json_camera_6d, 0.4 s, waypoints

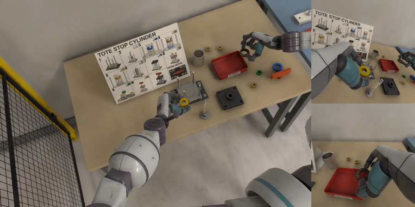R 449 -257 1480, -45 51 73, -22 -86 46, 25, tips 24 27 133, 25 88 136, 9 56 79. L 119 -3 1276, 74 -4 67, 46 75 -47, 22, tips 22 -28 153, 23 -84 155, 9 -56 79. Base. Camera 1350, -12 -45 -89
{"right": {"position": [0.449, -0.257, 1.480], "rotation": [-0.865, -0.050, -0.499, -0.216, -0.861, 0.461], "gripper": 0.025, "thumb": [0.024, 0.027, 0.133], "index": [0.025, 0.088, 0.136], "middle": [0.009, 0.056, 0.079]}, "left": {"position": [0.119, -0.003, 1.276], "rotation": [0.489, -0.655, -0.576, 0.462, 0.755, -0.466], "gripper": 0.022, "thumb": [0.022, -0.028, 0.153], "index": [0.023, -0.084, 0.155], "middle": [0.009, -0.056, 0.079]}, "base": [0.000, 0.000, 0.000]}

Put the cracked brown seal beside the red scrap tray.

{"right": {"position": [0.499, -0.290, 1.545], "rotation": [-0.851, -0.003, -0.526, -0.284, -0.839, 0.464], "gripper": 0.010, "thumb": [0.024, 0.032, 0.132], "index": [0.025, 0.082, 0.134], "middle": [0.009, 0.056, 0.079]}, "left": {"position": [0.119, -0.003, 1.276], "rotation": [0.489, -0.655, -0.576, 0.461, 0.755, -0.466], "gripper": 0.007, "thumb": [0.023, -0.051, 0.147], "index": [0.026, -0.062, 0.148], "middle": [0.009, -0.055, 0.080]}, "base": [0.000, 0.000, 0.000]}
